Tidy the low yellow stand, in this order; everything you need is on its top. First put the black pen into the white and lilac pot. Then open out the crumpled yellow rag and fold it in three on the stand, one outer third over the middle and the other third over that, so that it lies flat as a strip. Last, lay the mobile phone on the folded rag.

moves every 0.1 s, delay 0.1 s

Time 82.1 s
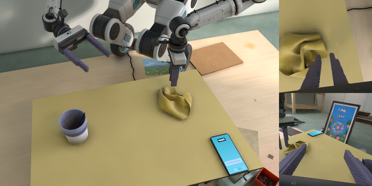C548 R457659431574524437435500424100e405623546 L531698441500600494491506599023e599609469

L499514500
L500517499
L500515499
L500510500
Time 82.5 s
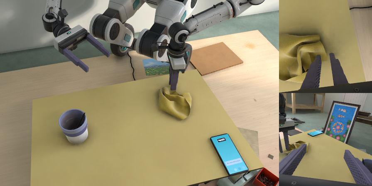C548 R457659431574524437435500424100e405623546 L531705441500600495491505599023e597611470

L500505500500499500500
hold
hold
L500501499500500500477
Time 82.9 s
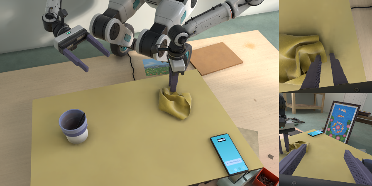C548 R457659431574524437435500424100e405623546 L531707441500600495490505599023e596612470

hold
hold
L500501499
hold
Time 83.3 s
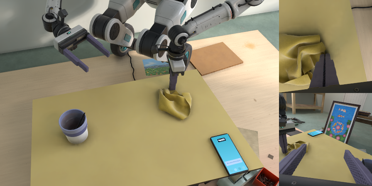C548 R457659431574524437435500424100e405623546 L531707441500600495490505599002e596612470

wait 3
L499497499
L497492497
L495484494
L493477492
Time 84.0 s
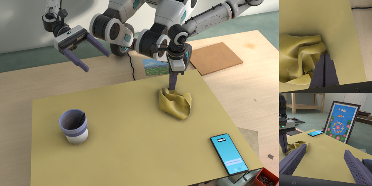C548 R457659431574524437435500424100e405623546 L531705440500600495490505599002e596612470

L489474489499496501500
L486474485497490503500
L484476483494483506500
L482477480491478508500
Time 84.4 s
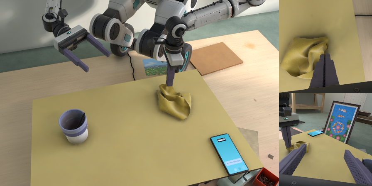C548 R457659431574524437435500424100e405623546 L526694435499600492483507598002e596612467

L481477479490474508500e491514516
L480478478489472509500
L480478477488471509500
L480478478489471509500
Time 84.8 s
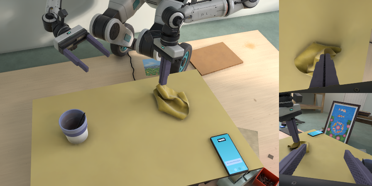C548 R457659431574524437435500424100e405623546 L517684426492597476445516582002e592617473

L480477478489472510500
L480477477488472510500
L479477477488472509500
L480478478489472509500
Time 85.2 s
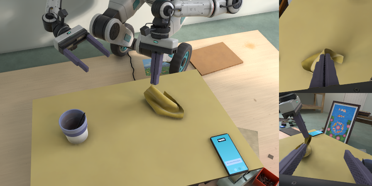C548 R457659431574524437435500424100e405623546 L508673416492590456413516547002e579626479

L480478478489472509500
L481478479489473509500
L484478483491478508500e463506497
L488479487493484506500e475502490
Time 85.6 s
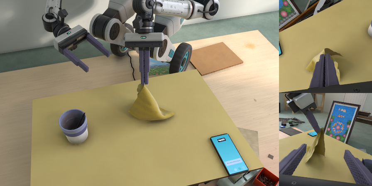C548 R457659431574524437435500424100e405623546 L499663407503581441400506504002e559632482

L493481493496491503500e484500490
L497483497498496501500e490499493
L499483499e494499494
L500484500
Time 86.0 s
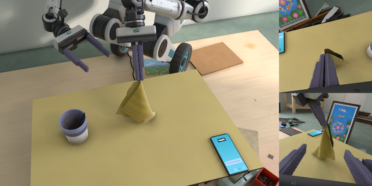C548 R457659431574524437435500424100e405623546 L496655403508577436401500487002e551633479

L500484500
L500483499
L500481499
L500482500
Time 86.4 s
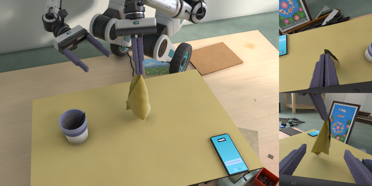C548 R457659431574524437435500424100e405623546 L495647403508577436401500488002e548632476

L500482500
L500484500
L500488500
L500493500
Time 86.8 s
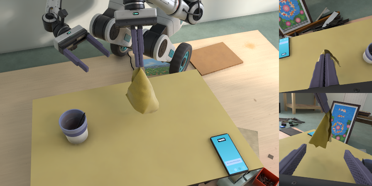C548 R457659431574524437435500424100e405623546 L495639403508577436401500488002e544632473

L500496500
hold
hold
hold
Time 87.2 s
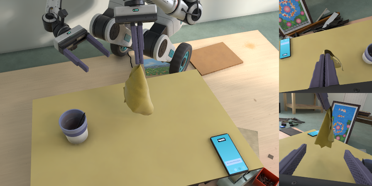C548 R457659431574524437435500424100e405623546 L496637403508577436401500487002e543631472

hold
hold
hold
hold
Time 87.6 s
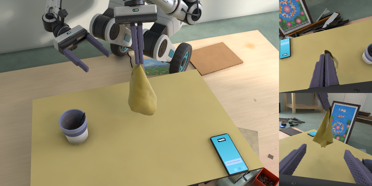C548 R457659431574524437435500424100e405623546 L495637403508577436401500487002e543631472

hold
hold
hold
hold
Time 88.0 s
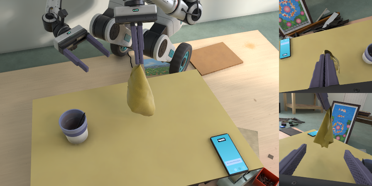C548 R457659431574524437435500424100e405623546 L495637403508577436401500487002e543631472

hold
hold
hold
hold
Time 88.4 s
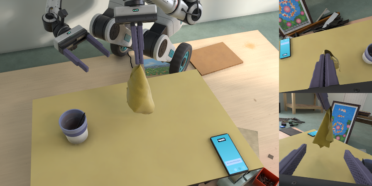C548 R457659431574524437435500424100e405623546 L495637403508577436401500487002e543631472

hold
hold
hold
hold
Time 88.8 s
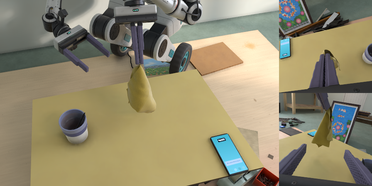C548 R457659431574524437435500424100e405623546 L495637403508577436401500487002e543631472

hold
hold
hold
hold
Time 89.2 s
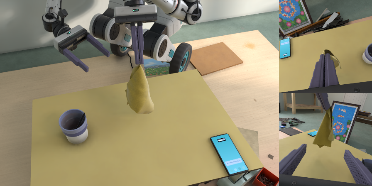C548 R457659431574524437435500424100e405623546 L495637403508577436401500487002e543631472

hold
hold
hold
hold
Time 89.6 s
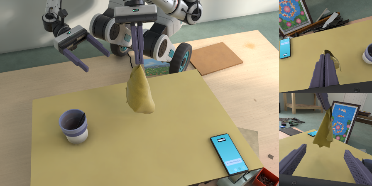C548 R457659431574524437435500424100e405623546 L495637403508577436401500487002e543631472

hold
hold
hold
hold
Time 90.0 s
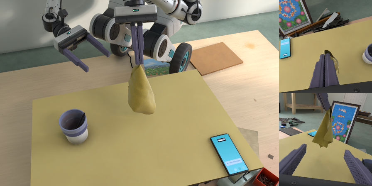C548 R457659431574524437435500424100e405623546 L495637403508577436401500487002e543631472

hold
hold
hold
hold
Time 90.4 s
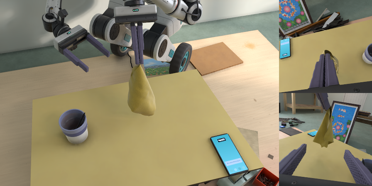C548 R457659431574524437435500424100e405623546 L495637403508577436401500487002e543631472

hold
hold
hold
hold
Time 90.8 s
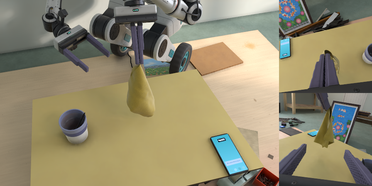C548 R457659431574524437435500424100e405623546 L495637403508577436401500487002e543631472

hold
hold
hold
hold
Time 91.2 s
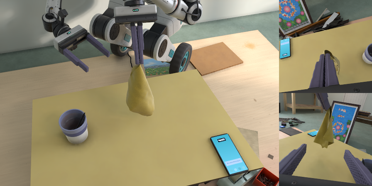C548 R457659431574524437435500424100e405623546 L495637403508577436401500487002e543631472

hold
hold
hold
hold
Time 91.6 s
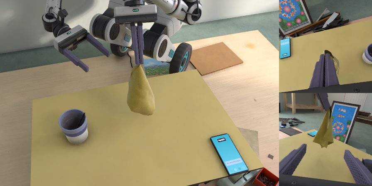C548 R457659431574524437435500424100e405623546 L495637403508577436401500487002e543631472

hold
hold
hold
hold
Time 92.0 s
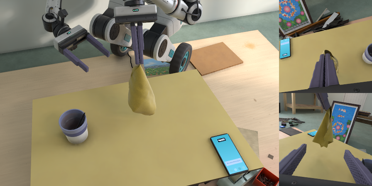C548 R457659431574524437435500424100e405623546 L495637403508577436401500487002e543631472

hold
hold
hold
hold
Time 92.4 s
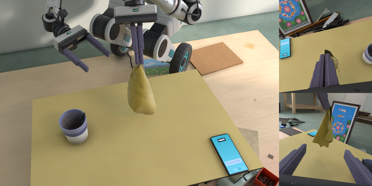C548 R457659431574524437435500424100e405623546 L495637403508577436401500487002e543631472

hold
hold
hold
hold
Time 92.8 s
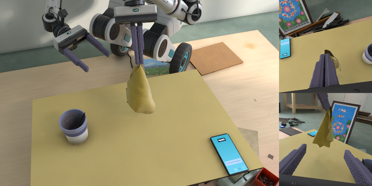C548 R457659431574524437435500424100e405623546 L495637403508577436401500487002e543631472

hold
hold
hold
hold
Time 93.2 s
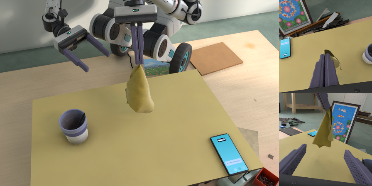C548 R457659431574524437435500424100e405623546 L495637403508577436401500487002e543631472

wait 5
R501500499500501500483
R504501496
R509502492499501499466
R515505485498502498500
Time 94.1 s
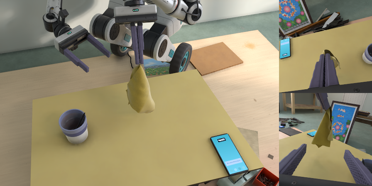C548 R458659430573524437435500424100e405624545 L495637403508577436401500487002e543631472

R522507479497503497460
R527508474497504496478
R528508474497505496500
R517505484498503498500e514502486
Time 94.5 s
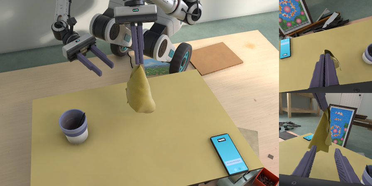C548 R467662421572518433432500427048e416627538 L495637403508577436401500487002e543631472

R505502495e492495493
R499501500e482492496
Re483492496
Re484492495
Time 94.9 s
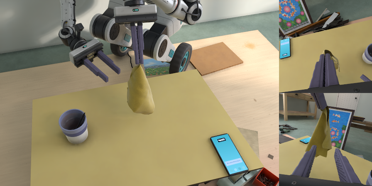C548 R471664417570515431430500429048e416626533 L495637403508577436401500487002e543631472

R506502495500501499497
R516505485498502498500e518503486
R519505482497503497500e525503483
R514504486
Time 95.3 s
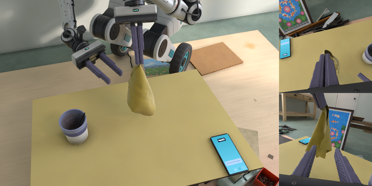C548 R474665414570513429429500430045e416625529 L496637403508577436401500487002e543631472

R508503492
R503501497500501500500
hold
hold
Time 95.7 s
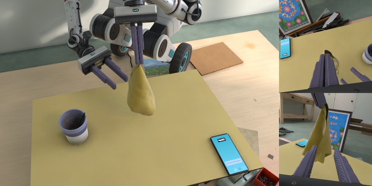C548 R478666410568511428427500431045e422625525 L495637403508577436401500487002e543631472

hold
hold
hold
hold
hold
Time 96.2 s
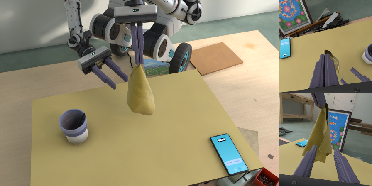C548 R478666410568511427427500432045e422626525 L496637403508577436401500487002e543631472

hold
hold
hold
hold
hold
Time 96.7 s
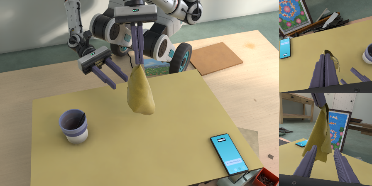C548 R478666410568511427427500432045e422626525 L496637403508577436401500487002e543631472

hold
hold
hold
hold
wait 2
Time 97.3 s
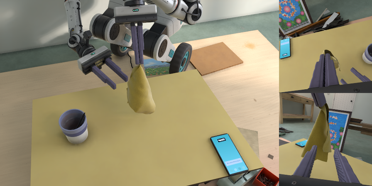C548 R478666410568511427427500432045e422626525 L496637403508577436401500487002e543631472

hold
hold
hold
hold
R504501497
